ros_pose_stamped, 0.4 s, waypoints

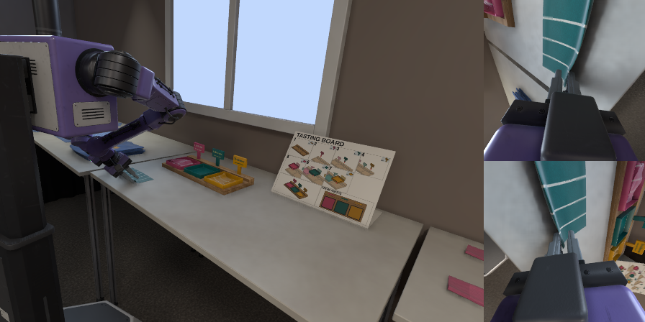R 349 37 23, 62 -17 -77, 74 -20 64, 15. L 394 204 24, 62 -17 -77, -74 20 -64, 13. Base. Camera -434 -860 473, 86 41 -29, 45 -89 8
right_pose: {position: {x: 0.3495, y: 0.0374, z: 0.0232}, orientation: {x: 0.746, y: 0.571, z: 0.207, w: 0.272}}
right_gripper: {position: 0.0153}
left_pose: {position: {x: 0.3945, y: 0.2038, z: 0.0236}, orientation: {x: -0.571, y: 0.747, z: -0.270, w: 0.207}}
left_gripper: {position: 0.0127}
base: {forward: 0.0000, left: 0.0000, turn_left: 0.000}

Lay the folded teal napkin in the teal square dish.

right_pose: {position: {x: 0.3504, y: 0.0371, z: 0.0249}, orientation: {x: 0.747, y: 0.571, z: 0.207, w: 0.272}}
left_pose: {position: {x: 0.3960, y: 0.2035, z: 0.0244}, orientation: {x: -0.571, y: 0.747, z: -0.270, w: 0.207}}
left_gripper: {position: 0.0177}
